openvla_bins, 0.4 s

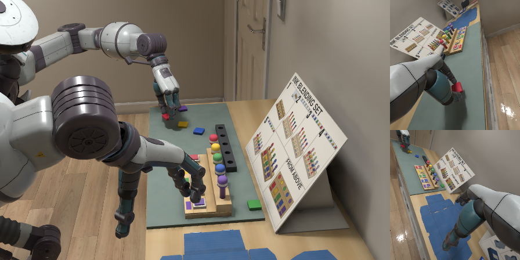R -63 133 750, 3 88 47, 74 -34 59, 119, tips 21 -14 152, 30 130 154, 6 130 155. L -97 -62 1581, 5 89 46, -56 -36 75, 16, tips 22 -32 154, 23 -83 155, 9 -54 90. Base. Camera 763, -3 -88 -48

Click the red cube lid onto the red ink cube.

128 128 128 128 128 128 255 128 128 128 128 128 128 128 128 128 152 146 62 129 157 144 4 128 128 128 128 128 128 128 128 128 128 128 128
